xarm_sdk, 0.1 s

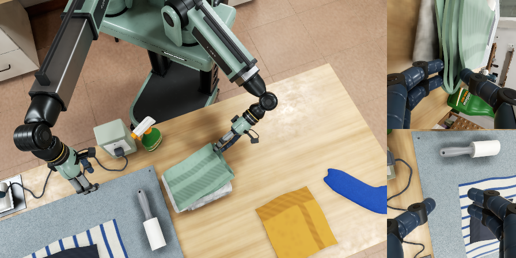R 693 148 1154, 10 29 -95, 71 65 27, 40, tips 0 -29 146, 12 28 146, -12 28 146. L 398 447 963, 78 -40 -49, 44 -22 87, 20, tips 0 19 146, 12 -18 146, -12 -18 147. Camera 700 507 2008, -30 -16 -94, -41 91 -2
right.set_servo_cartesian([693.3, 148.4, 1154.3, 164.0, -8.1, 134.7])
right.set_gripper_position(270)
right.move_thumb(0.0, -29.1, 145.6)
right.move_index(11.5, 27.9, 146.4)
right.move_middle(-11.5, 28.1, 146.3)
left.set_servo_cartesian([398.0, 446.7, 963.0, 119.2, 0.2, 62.8])
left.set_gripper_position(134)
left.move_thumb(0.0, 19.2, 145.7)
left.move_index(11.5, -17.8, 146.5)
left.move_middle(-11.5, -17.9, 146.7)

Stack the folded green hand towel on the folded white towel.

right.set_servo_cartesian([693.3, 148.5, 1154.0, 164.0, -8.1, 134.7])
right.move_thumb(0.0, -29.5, 145.5)
right.move_index(11.5, 28.0, 146.3)
right.move_middle(-11.5, 28.2, 146.2)
left.set_servo_cartesian([410.6, 451.0, 968.8, 120.3, 0.3, 61.9])
left.set_gripper_position(154)
left.move_thumb(0.0, 20.8, 145.4)
left.move_index(11.5, -19.4, 146.5)
left.move_middle(-11.5, -19.4, 146.7)
